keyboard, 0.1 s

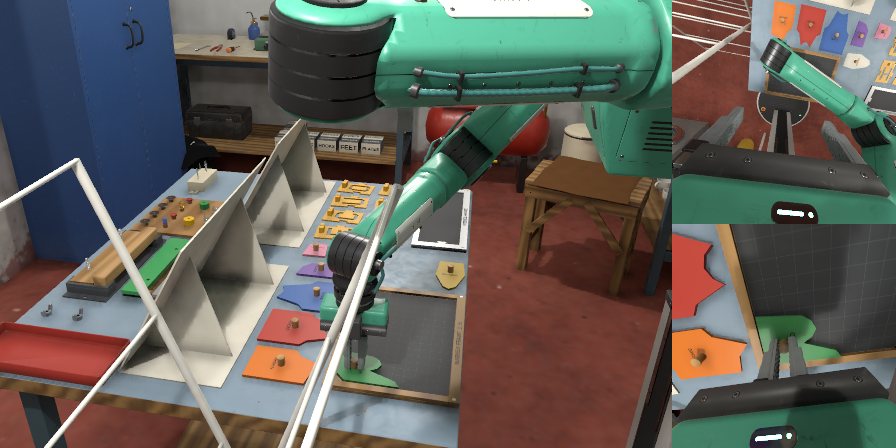R 30 704 876, 1 100 1, 98 0 -18, 13. L 107 262 893, 0 100 0, 21 0 98, 110. Base. Camera 735, 0 45 89, 100 0 0

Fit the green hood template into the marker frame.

R> a1 x13
